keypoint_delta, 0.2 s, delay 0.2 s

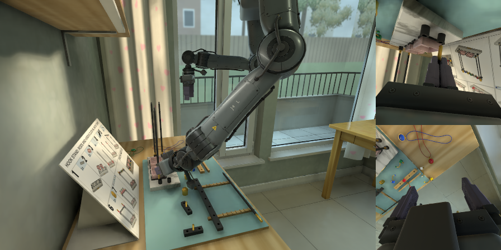R 4 165 1078, 0 100 0, 24 0 97, 94. L -116 380 648, -58 56 59, -72 0 -70, 7. Base. Camera 472, -1 30 96, 100 2 0

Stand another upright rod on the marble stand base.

R500500500 L502508500505500505495500496 B500500500
